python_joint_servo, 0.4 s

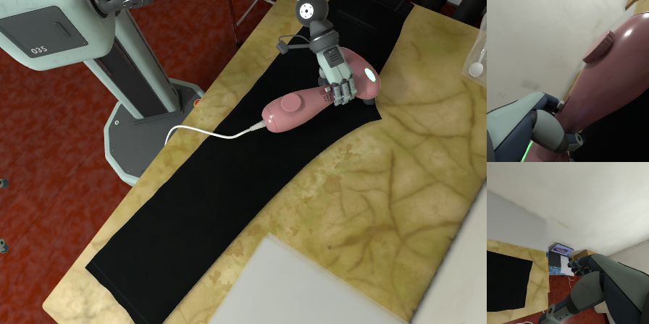R joints 150 -12 46 58 57 -43 -15, 563 22 381, 0 0 -100, 100 0 0, 81, tips 13 -10 103, 18 89 104, 3 90 105, -11 90 102. L joints 151 48 -73 103 -62 12 -52, 340 609 86, 32 9 -94, -91 -24 -33, 26, tips 12 -15 104, 18 -54 105, 4 -54 106, -11 -57 102. Torso joints 619. Camera 741 420 856, -35 -6 -93, 18 98 -13
right.servo_j([2.609, -0.206, 0.800, 1.021, 0.986, -0.755, -0.267])
right.gripper.move(0.081)
right.move_thumb(0.013, -0.010, 0.103)
right.move_index(0.018, 0.089, 0.104)
right.move_middle(0.003, 0.090, 0.105)
right.move_ring(-0.011, 0.090, 0.102)
left.servo_j([2.639, 0.839, -1.277, 1.800, -1.090, 0.204, -0.907])
left.gripper.move(0.026)
left.move_thumb(0.012, -0.015, 0.104)
left.move_index(0.018, -0.054, 0.105)
left.move_middle(0.004, -0.054, 0.106)
left.move_ring(-0.011, -0.057, 0.102)
torso.move(0.619)

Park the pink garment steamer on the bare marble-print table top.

right.servo_j([2.613, -0.201, 0.804, 1.029, 0.988, -0.751, -0.265])
left.servo_j([2.482, 0.812, -0.916, 1.548, -0.722, 0.237, -0.568])
left.gripper.move(0.011)
left.move_thumb(0.017, -0.049, 0.092)
left.move_index(0.017, -0.034, 0.098)
left.move_middle(0.004, -0.042, 0.100)
left.move_ring(-0.010, -0.050, 0.100)
